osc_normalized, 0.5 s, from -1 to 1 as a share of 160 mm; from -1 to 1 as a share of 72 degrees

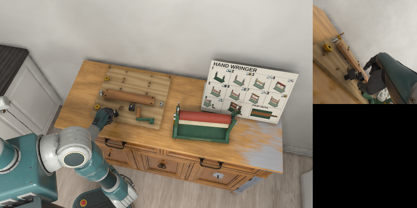R 377 -265 82, 29 -62 -73, 77 -31 56, 23, tips 15 20 124, 15 73 126, 6 44 74, -10 40 66, -21 39 60. Base. Camera -254 -348 1256, 47 -12 -88, -29 -96 -2

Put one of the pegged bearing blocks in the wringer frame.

[-0.035, -0.050, 0.019, 0.247, -0.124, -0.005, 0.52, 0.000, 0.000, 0.000, 0.000, 0.000, 0.000, 0.000, 0.000, 0.000, 0.000, 0.000, 0.000, 0.000, 0.000, 0.000, 0.000, 0.000, 0.000]
